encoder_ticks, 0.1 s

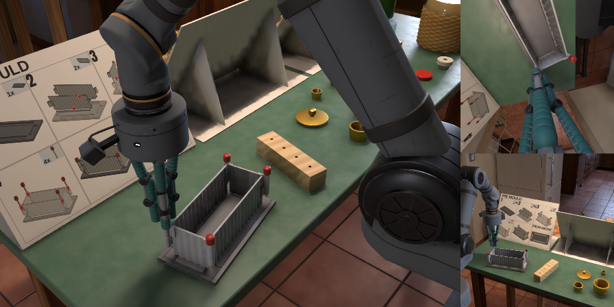R joints -6 -4 28 108 -13 52 59, 564 81 97, 0 0 -100, -88 -47 0, 12. Torso joints 722. Base. Camera 106 425 614, 55 -60 -58, -75 -66 -2
1977,2001,2371,3271,1896,2635,2716,12,722,0,0,2048

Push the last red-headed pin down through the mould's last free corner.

1977,2002,2378,3277,1900,2619,2721,0,722,0,0,2048
